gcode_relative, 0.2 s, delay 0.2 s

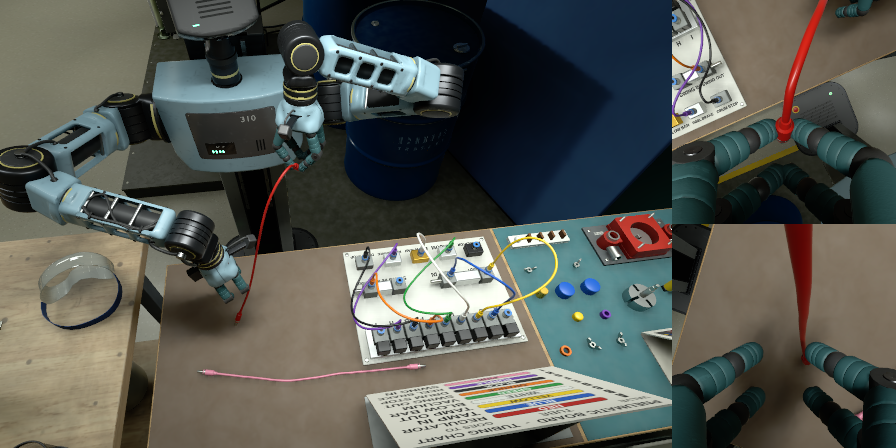R 432 -36 994, -6 15 -99, 93 37 0, 28, tips 19 -22 131, 19 22 131, -19 22 131, -19 -22 131. L 291 137 1210, 14 -7 -99, -43 -90 0, 5, tips 19 10 130, 19 -11 130, -19 -5 130, -19 4 130. Base. Camera 853 103 1786, -56 11 -82, 16 99 3

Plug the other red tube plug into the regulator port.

T1 G91 G1 X8.0 Y-8.4 Z8.9 A-0.8 B-0.5 C-1.0 S17.8
T1 M100 (index) 0.0 -1.0 -0.5
T1 M100 (ring) 0.0 1.1 -0.5
T2 G91 G1 X0.0 Y0.0 Z0.0 A0.0 B0.0 C0.0 S0.0
